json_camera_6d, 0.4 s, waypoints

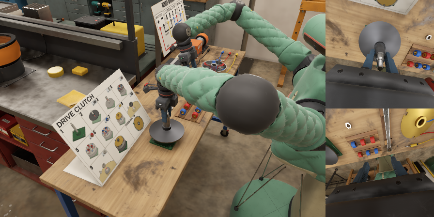R 150 -180 1243, 30 83 47, 44 -56 70, 62. L 17 36 1071, 2 79 62, 44 -56 70, 30. Base. Camera 807, -2 -79 -61
{"right": {"position": [0.150, -0.180, 1.243], "rotation": [-0.844, 0.002, 0.536, 0.445, -0.556, 0.702], "gripper": 0.062}, "left": {"position": [0.017, 0.036, 1.071], "rotation": [-0.898, -0.259, 0.356, 0.440, -0.558, 0.703], "gripper": 0.030}, "base": [0.000, 0.000, 0.000]}

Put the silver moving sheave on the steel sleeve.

{"right": {"position": [0.151, -0.182, 1.248], "rotation": [-0.844, 0.002, 0.536, 0.445, -0.556, 0.703], "gripper": 0.062}, "left": {"position": [0.017, 0.032, 1.067], "rotation": [-0.898, -0.258, 0.356, 0.440, -0.558, 0.703], "gripper": 0.046}, "base": [0.000, 0.000, 0.000]}
